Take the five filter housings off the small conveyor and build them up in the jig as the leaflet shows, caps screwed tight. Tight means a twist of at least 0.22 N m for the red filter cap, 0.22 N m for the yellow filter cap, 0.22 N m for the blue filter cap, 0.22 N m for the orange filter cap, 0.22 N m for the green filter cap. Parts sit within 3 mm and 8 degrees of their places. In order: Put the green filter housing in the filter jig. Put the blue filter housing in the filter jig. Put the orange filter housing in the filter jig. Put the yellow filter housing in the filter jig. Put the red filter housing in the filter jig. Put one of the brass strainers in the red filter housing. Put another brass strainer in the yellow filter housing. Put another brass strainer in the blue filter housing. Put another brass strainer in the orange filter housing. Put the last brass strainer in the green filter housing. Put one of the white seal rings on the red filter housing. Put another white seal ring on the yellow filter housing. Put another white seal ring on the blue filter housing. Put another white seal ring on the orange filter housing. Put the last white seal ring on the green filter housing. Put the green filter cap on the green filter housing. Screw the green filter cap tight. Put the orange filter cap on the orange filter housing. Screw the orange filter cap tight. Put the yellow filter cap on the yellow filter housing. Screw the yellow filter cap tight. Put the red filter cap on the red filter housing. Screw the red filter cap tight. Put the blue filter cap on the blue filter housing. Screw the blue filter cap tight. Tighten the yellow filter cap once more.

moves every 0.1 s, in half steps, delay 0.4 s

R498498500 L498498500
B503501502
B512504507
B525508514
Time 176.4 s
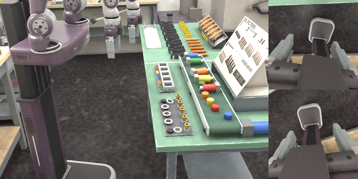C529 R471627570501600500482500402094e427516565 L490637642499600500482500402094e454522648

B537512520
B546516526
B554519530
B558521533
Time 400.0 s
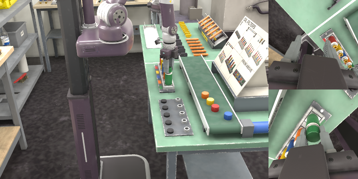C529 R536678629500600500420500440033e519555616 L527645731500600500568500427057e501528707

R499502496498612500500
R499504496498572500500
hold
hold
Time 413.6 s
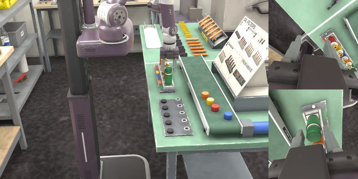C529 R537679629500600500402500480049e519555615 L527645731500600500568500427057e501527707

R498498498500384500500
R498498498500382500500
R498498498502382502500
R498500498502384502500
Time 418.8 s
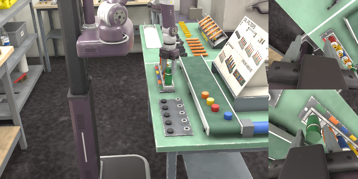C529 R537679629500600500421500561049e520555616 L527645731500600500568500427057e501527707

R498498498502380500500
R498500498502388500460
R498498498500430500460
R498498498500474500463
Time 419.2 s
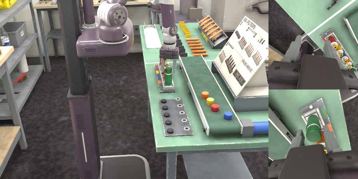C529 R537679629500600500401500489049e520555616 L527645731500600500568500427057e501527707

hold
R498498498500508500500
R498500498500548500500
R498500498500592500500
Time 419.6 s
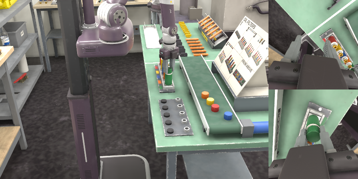C529 R537679629500600500420500440033e520555616 L527645731500600500568500427057e501527707

R498502498500616500500
R498502498498620500500
R498500498498620500500
R498500498500610498500
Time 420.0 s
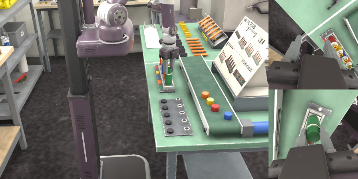C529 R537679629500600500408500460033e520555616 L527645731500600500568500427057e501527707

R498500498500570498500
R498500498500526500500
R500500498500504500500
hold
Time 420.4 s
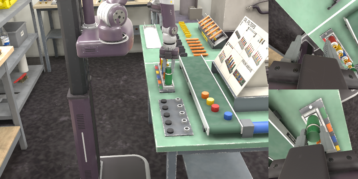C529 R537679629499600500410500544033e520555616 L527645731500600500568500427057e502527707

hold
R498500498500500500516
hold
hold
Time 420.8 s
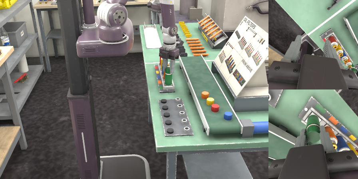C529 R537679629500600500421500562033e520555616 L527645731500600500568500427057e501527707

hold
R498498498500492498500
R498498498500452498500
R498498498500410500500
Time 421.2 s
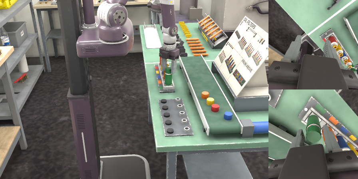C529 R537679629499600500421499562049e520555616 L527645731500600500568500427057e501527707

R498498498500388502500
R498498498502382502500
R498498498502382500500
R498498498502384500500
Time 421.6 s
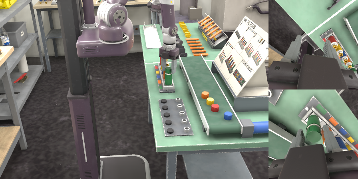C529 R537679629500600500405500533049e520555616 L527645731500600500568500427057e501527707

R498498498502384500500
R498498498502384500500
R498498498500384500500
R498498498500384500500
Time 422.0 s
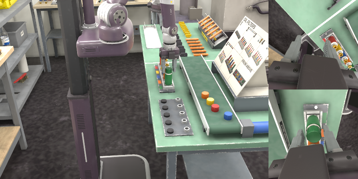C529 R537679629500600500409500459049e520555617 L527645731500600500568500427057e501527707

R498498500500382502500
R498498498500382502500
R498500498502384500500
R498500498502384500500
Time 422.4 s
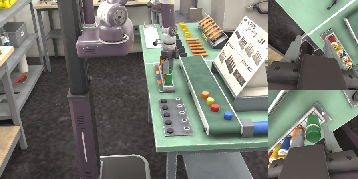C529 R537679629500600500471500404049e520555617 L527645731500600500568500427057e501527707

R498498498500384500500
R498498498500384500500
R498498498502384500500
R498498498502382502500
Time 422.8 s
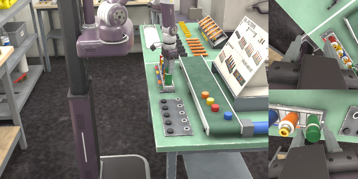C529 R537679629500600500553500415049e520555617 L527645731500600500568500427057e501527707

R498498498500382500500
R498500498500384500500
R498500498502384500500
R498498498502392500460
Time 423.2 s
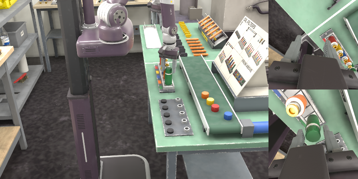C529 R537679629500600500599500484049e521554617 L527645731500600500568500427057e501527707

R498498498500430500460
R498498498500474500466
hold
R498498498500508500500
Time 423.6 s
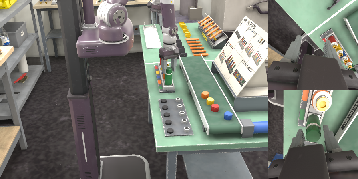C529 R537679629500600500577500564046e521555616 L527645731500600500568500427057e501527707

R498498498500548498500
R498500498500590498500
R498500498500612500500
R498500498498616500500
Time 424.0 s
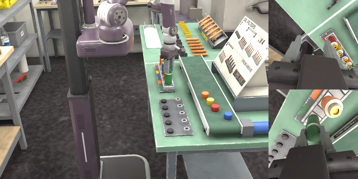C529 R537679629500600500562500578033e521555617 L527645731500600500568500427057e501527707

R498500498498618500500
R500500498498618500500
R500500498500616498500
R500500498498616498500
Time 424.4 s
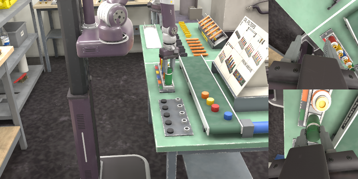C529 R536679629500600500599500515033e521555617 L527645731500600500568500427057e501527707

R500500498498618498500
R500500498498618498500
R500500498498616498500
R500500498498616498500
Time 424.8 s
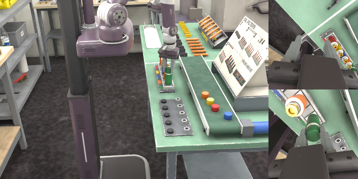C529 R536679629500600500582500443033e521555617 L527645731500600500568500427057e502527707

R501500496498616498500
R501500496498616498500
R499500496498618500500
R498500498498618500500
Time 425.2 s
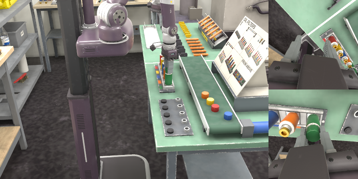C529 R536679629500600500511500401033e521555617 L527645731500600500568500427057e502527707

R496500497500618500500
R497500495500616498500
R499500496500616500500
R498500498498618500500
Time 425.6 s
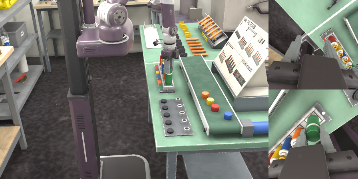C529 R537679629500600500432500427033e521555617 L527645731500600500568500427057e501527707

R498500498498618500500
R498500498498610498500
R500500498500572500500
R500500498500530500500
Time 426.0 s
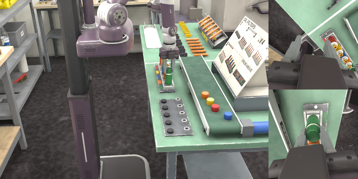C529 R537679629500600500400500503033e521555617 L527645731500600500568500427057e501527707

hold
hold
R500500498500502498516
hold
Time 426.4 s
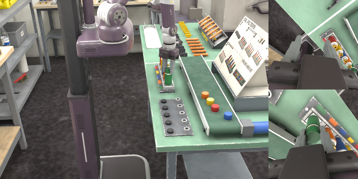C529 R536679629499600500420500560033e521555617 L527645731500600500568500427057e501527707

hold
hold
R498494498
R498474498
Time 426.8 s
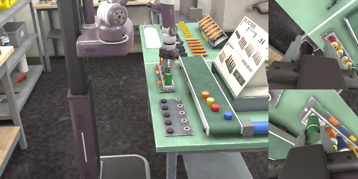C529 R537679629500600500421500562049e521555617 L527645731500600500568500427057e502527707

R498452498500498500500
R506440487500490500500
R516442474500482502500
R535464452500466502500
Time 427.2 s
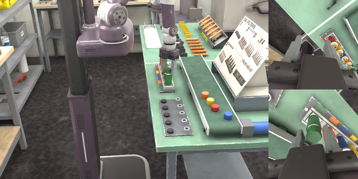C529 R537677629500600500421500562049e520553616 L527645731500600500568500427057e501527707

R551490434500450500500
R559508421500440500500
R564516416500434500500
R564520414500432500500
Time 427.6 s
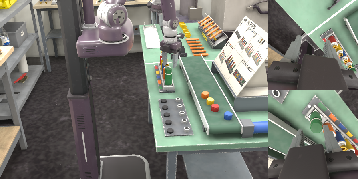C529 R539667625500600500416500554049e519544610 L527645731500600500568500427057e501527707

R564522414500430500500
R562522414500428500500
R564522414500426498500
R564522414500426498500
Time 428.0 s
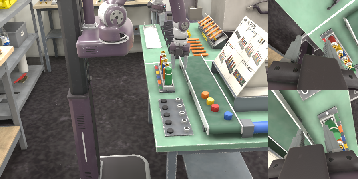C529 R552669609500600500401500513049e528548598 L527645731500600500568500427057e501527707

R562522416500428498500
R552518428500438498500
R540514445498452498500
R520508468498472500500
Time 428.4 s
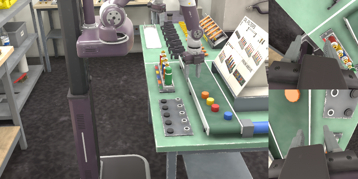C529 R566673591500600501408500461049e536555585 L527645731500600500568500427057e501527707

hold
hold
hold
hold
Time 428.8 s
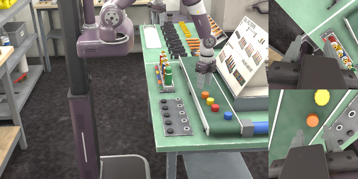C529 R576677578500600500431500428049e539561578 L527645731500600500568500427057e501527707

R498516500
R498532500
R498544500
R498546500500500498500
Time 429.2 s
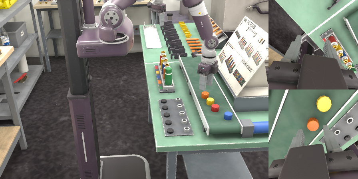C529 R576677577500600500432500427049e539561578 L527645731500600500568500427057e501527707

R498538500
R498524498
R498510498
hold
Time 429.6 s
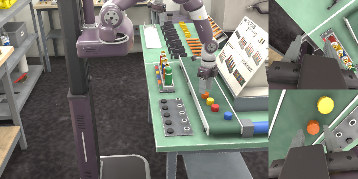C529 R577686578500600500432500427049e542568578 L527645731500600500568500427057e501527707

hold
R498498500500500500460
R498498500500500500460
R498498500500500500467
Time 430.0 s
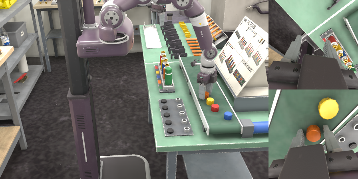C529 R576689578500600500432500427049e542571578 L527645731500600500568500427057e501527707

hold
R498494498
R498480498
R498462498
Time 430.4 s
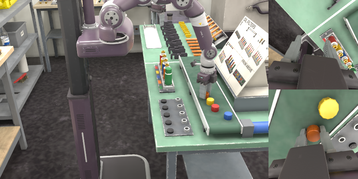C529 R576689578500600500432500427033e542571578 L527645731500600500568500427057e501527707

R498442500
R498430500
R498436500
R498450498
R498472498
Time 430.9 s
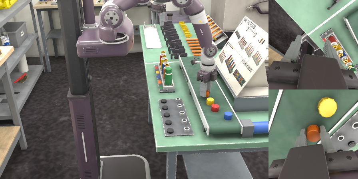C529 R576684578500600500432500427033e541565578 L527645731500600500568500427057e501527707

hold
hold
hold
hold
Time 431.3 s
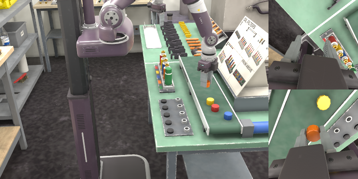C529 R576672578500600500432500427033e538556578 L527645731500600500568500427057e501527707

R490496513500476500500
R480494526500450500500
R473492539502426500500
R467490550502410500500
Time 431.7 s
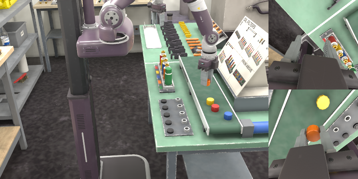C529 R577672578500600500432500427033e538556578 L527645731500600500568500427057e501527707

R464490556502400500500
R464490556502394500500
R464490556502392500500
R462490555502392500500
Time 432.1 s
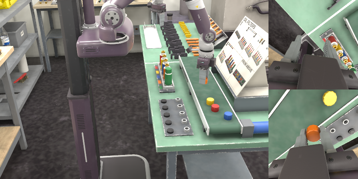C529 R572670586500600500476500403033e536553583 L527645731500600500568500427057e501527707

R462490555502392500500
R462490555502392500500
R462492555500392502500
R464490556500390502500
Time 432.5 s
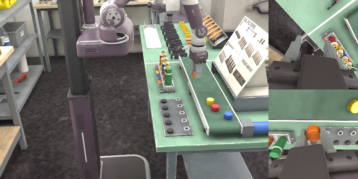C529 R565669596500600500543500409033e532550591 L527645731500600500568500427057e501527707

R462490555502390500500
R462490555504390501500
R462490555502390500500
R464490556502390502500
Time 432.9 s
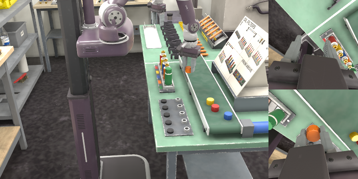C529 R558667609500600499595500467033e527547600 L527645731500600500568500427057e501527707

R464490556502390502500
R464490556502388500500
R464490556502388500500
R464490554502390500500
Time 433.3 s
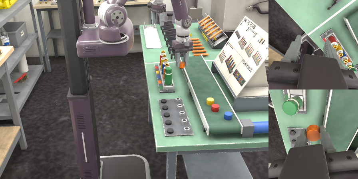C529 R550665621500600500589500546033e522546608 L527645731500600500568500427057e501527707

R466490554502392502500
R467492552502398502500
R472494543502416502500
R478494531502436500500
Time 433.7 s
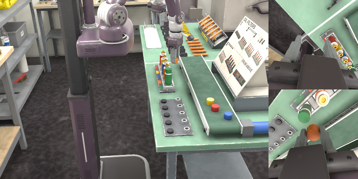C529 R543664634500600499527501596033e516544616 L527645731500600500568500427057e501527707

R488494516502464500500
hold
hold
hold
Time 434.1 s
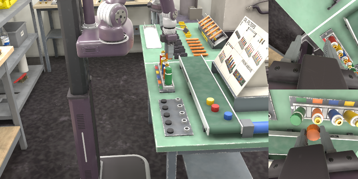C529 R537662644500600499460501592033e512544621 L527645731500600500568500427057e501527707

R498510498
R498524498
R499540496
R499550496
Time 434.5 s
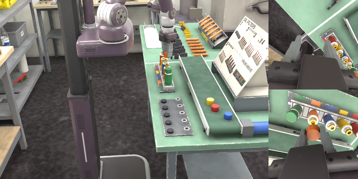C529 R536662646500600500451500587033e512544621 L527645731500600500568500427057e501527707

R497548495
R498536498
R498526498
R498518498502506500500
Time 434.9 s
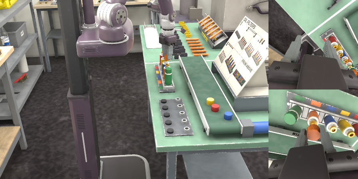C529 R536670645499600499451500587033e514550624 L527645731500600500568500427057e501527707

R498508498500548500500
R498504500500594498500
R498504500500616498500
R498504500500620498500
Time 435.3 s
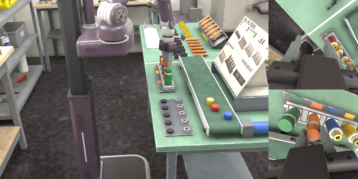C529 R536677645500600500452500588033e516556625 L527645731500600500568500427057e501527707

R498504500498622500500
R498504500498622500500
R498504498500622500500
R498504498500622498500
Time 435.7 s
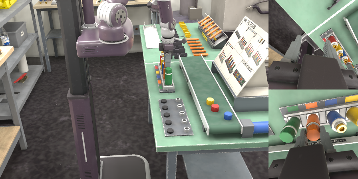C529 R536677645500600500515500599033e516556625 L527645731500600500568500427057e502527707

R500504498500622500500
R500504498500622500500
R500504498498622500500
R500504498498622500500
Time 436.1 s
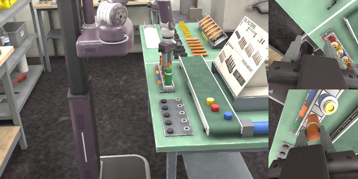C529 R536677646500600500591500542033e516556625 L527645731500600500568500427057e502527707

R500504498500622500500
R500504498500622498500
R500504498498622498500
R502504498498622500500
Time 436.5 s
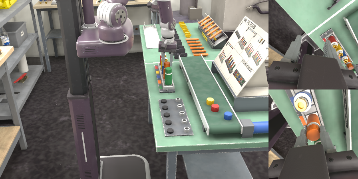C529 R536677646500600500594500466033e516556626 L527645731500600500568500427057e502527707

R501504496500622500500
R501504496500622498500
R501504496498620498500
R501504496498620498500
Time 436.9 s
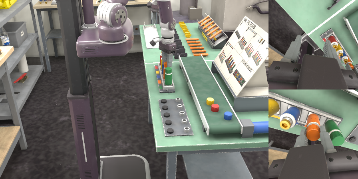C529 R536677646500600500534500406033e516556626 L527645731500600500568500427057e502527707

R499504496498622498500
R499504496498622498500
R499504496500622500500
R499504496500622500500
